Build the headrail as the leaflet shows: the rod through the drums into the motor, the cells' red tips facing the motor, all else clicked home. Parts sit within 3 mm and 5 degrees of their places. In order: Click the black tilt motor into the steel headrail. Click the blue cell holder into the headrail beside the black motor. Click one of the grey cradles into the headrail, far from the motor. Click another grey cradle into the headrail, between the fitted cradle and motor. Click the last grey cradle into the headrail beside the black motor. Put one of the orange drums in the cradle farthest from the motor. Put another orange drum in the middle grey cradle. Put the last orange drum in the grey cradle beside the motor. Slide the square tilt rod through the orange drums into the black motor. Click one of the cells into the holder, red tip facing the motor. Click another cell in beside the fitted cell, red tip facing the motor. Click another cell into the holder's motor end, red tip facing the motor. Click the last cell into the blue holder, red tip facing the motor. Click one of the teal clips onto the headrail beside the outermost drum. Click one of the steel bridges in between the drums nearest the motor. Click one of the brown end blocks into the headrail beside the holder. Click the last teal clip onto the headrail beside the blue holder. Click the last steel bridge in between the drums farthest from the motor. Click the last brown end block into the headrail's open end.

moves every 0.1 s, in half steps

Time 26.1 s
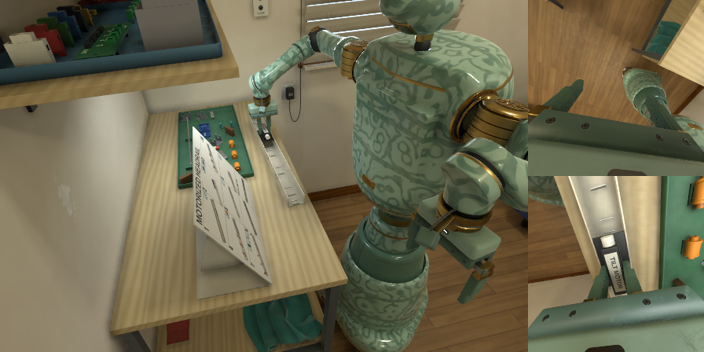C537 R493670551501600500402501480025e551588582 L570622338500600499464500593110e638583319

R503516500
R503534500
R502536501
R502524501
R500510500
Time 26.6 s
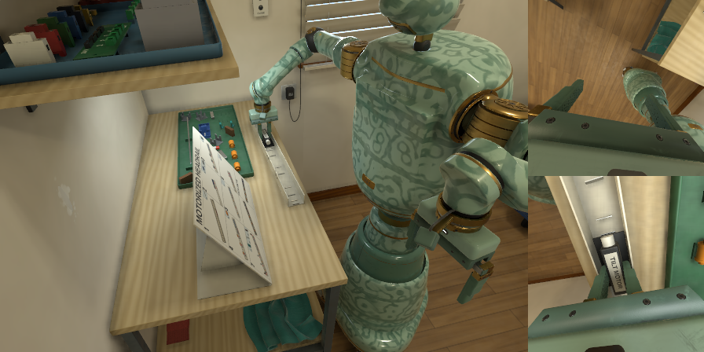C537 R493677552501600500402501480025e549588581 L570622338500600499464500593110e638583319

R501504498
hold
hold
R501500498500500497514
R501498498498500499505
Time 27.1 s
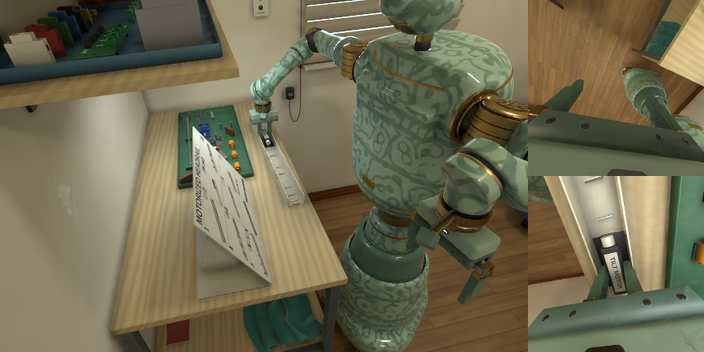C537 R494677552500600500402501480034e549588581 L570622338500600499464500593110e638583319

hold
hold
hold
hold
hold
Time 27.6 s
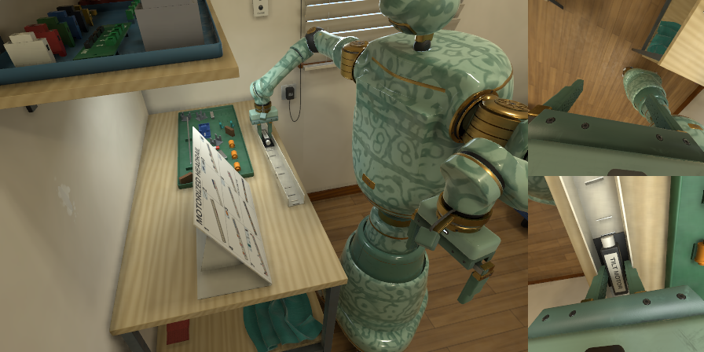C537 R494677551501600500402501480030e549588581 L570622338500600499464500593110e638583319

R500466500e517504504
R496438499500504500500e521504506
R468450485501530498500e484500495
R437474470501558498497
R419490464501572498500
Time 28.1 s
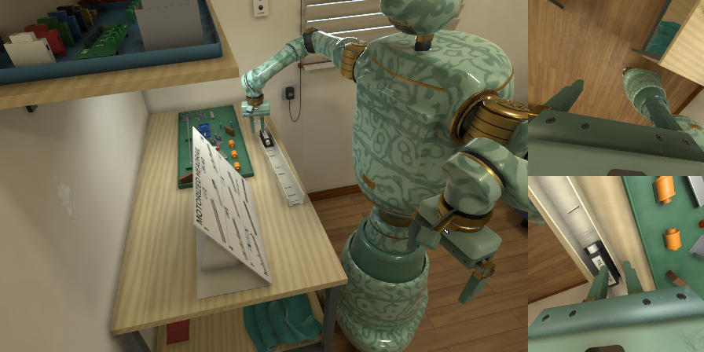C537 R484667547501600500400501509027e545588580 L570622338499600499464500593110e638583319

R419494461500574500500
R420494462502576501500
R420496462502576501500
R419496461502576501500
R419496461502576501500e430488444
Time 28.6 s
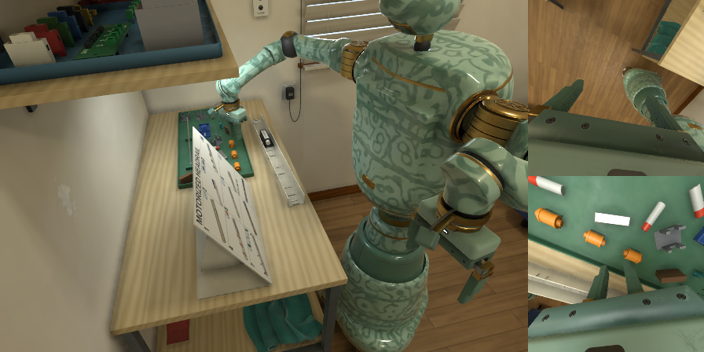C537 R462666537501600500432501573027e523587568 L570622338500600499464500593110e638583319

R420496462502574501500
R422494463502572501500
R432496469500564503500
R446496475500550503500
R470498486499528502500
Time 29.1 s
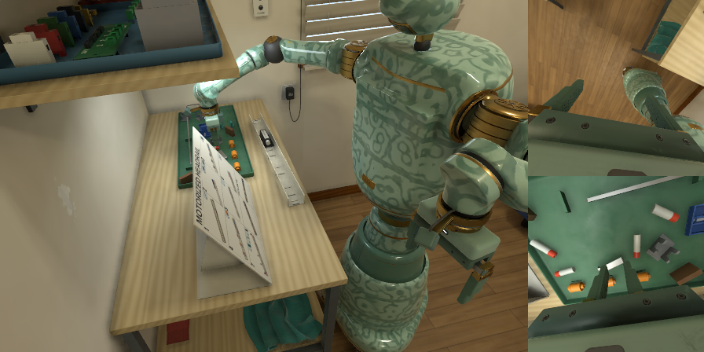C537 R443665528501600500482500598027e507586552 L570622338500600499464500593110e638583319

hold
hold
R502500501502500501500
hold
hold
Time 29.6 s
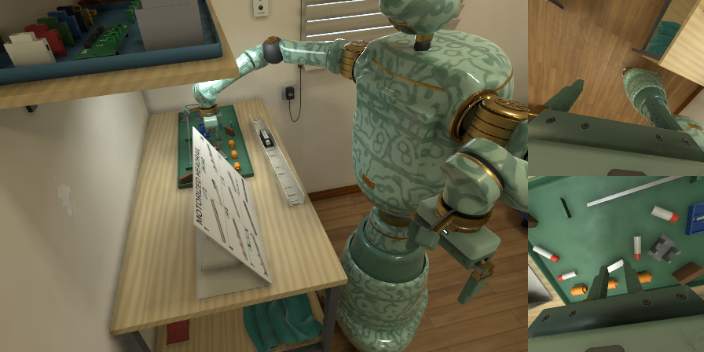C537 R443665528500600500484500599027e507586550 L570622338500600499464500593110e638583319

hold
B500494500
B500485500
B500475500
L498496506498500499500 B500466500
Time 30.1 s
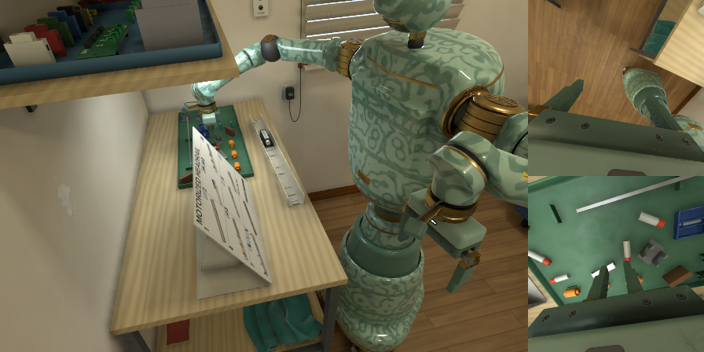C537 R440665536500600501484499599027e504586556 L567622345500600500464500593110e636583325

B501458501
B501452501
B500449500
B500448500
R502498501 B500449501
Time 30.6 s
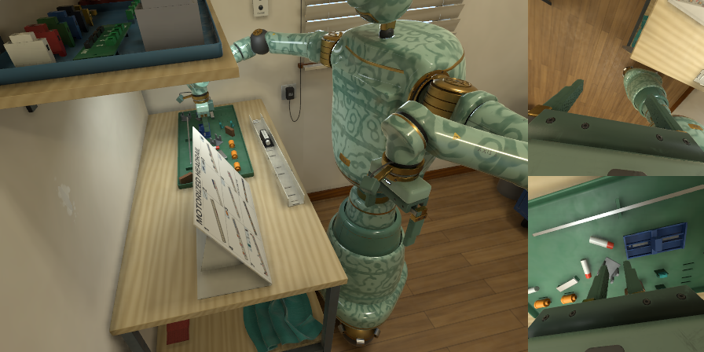C537 R430665561500600500484500599027e495586580 L557622371500600499464501593110e626583349

B500453501
B501459500
B501466500
B500475500
B500486500
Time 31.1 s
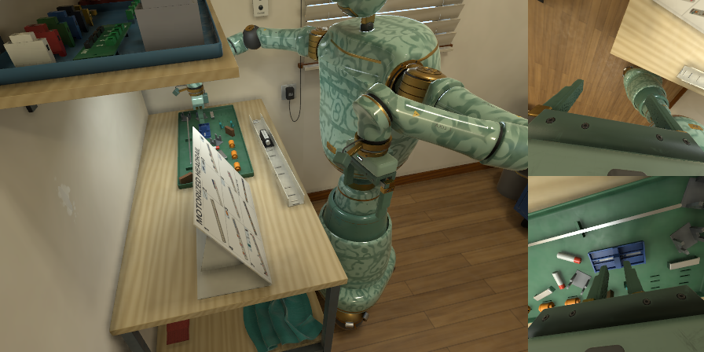C537 R423665578500600500484500599027e487586599 L550622388500600499464501593110e619583368

hold
hold
hold
hold
hold
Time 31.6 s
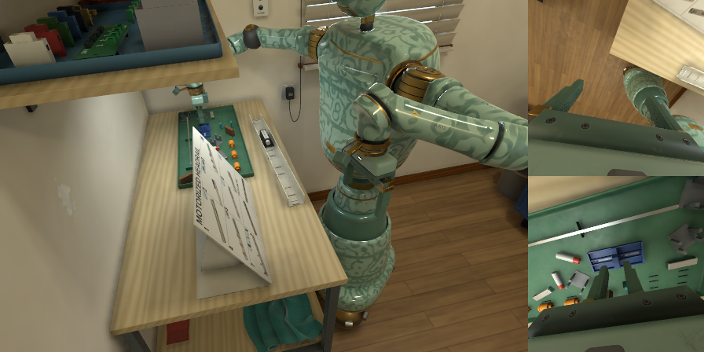C537 R423665578500600500484500599027e486586600 L550622388500600499464501593110e618583369

hold
hold
R504524501500502500500
R506546502499504502500
R504550501
